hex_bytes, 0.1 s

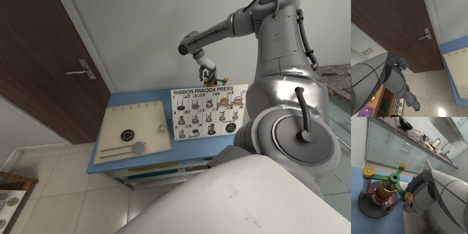R 192 421 648, 0 100 -1, 91 0 -42, 35, tips 14 25 134, 26 75 135, 7 77 135, -11 43 67. L -560 175 175, 0 100 0, 57 0 -82, 104, tips 9 10 133, 25 -112 135, 7 -113 135, -11 -113 131. Base. Head -35 50. Camera 641, 0 77 63, 100 0 0

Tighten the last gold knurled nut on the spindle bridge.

7FB7FC7F3800800800AC68008008008008008008008008008008008007F6801802800800800000800800800800800800800800800800800800800800800800800
